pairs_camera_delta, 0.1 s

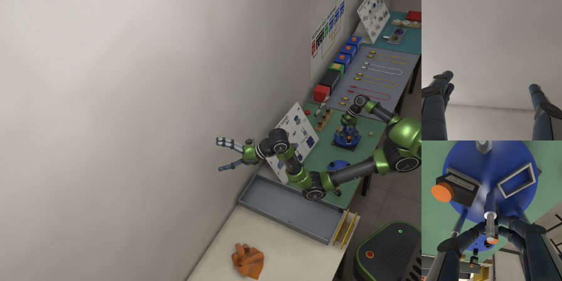R 827 -21 2169, 15 88 45, 98 -9 -16, 15, tips 0 -16 145, 12 17 146, -12 16 146. L 40 60 1435, -100 2 8, 7 76 64, 126, tips 0 75 145, 12 -74 147, -12 -74 146. Base. Camera 2592, -20 -66 -72

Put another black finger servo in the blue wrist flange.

R: position x=-1 y=-3 z=-4 rotation rx=+0.0 ry=+0.3 rz=-0.3 grip=-15 thumb thumb_x=+0 thumb_y=+10 thumb_z=-3 index index_x=+0 index_y=-8 index_z=-3 middle middle_x=+0 middle_y=-9 middle_z=-3 | L: position x=+0 y=+1 z=-1 rotation rx=+0.0 ry=+0.0 rz=+0.0 index index_x=+0 index_y=+0 index_z=+0 middle middle_x=+0 middle_y=-1 middle_z=+0 | base forward=+0 left=+0 turn_left=+0.0
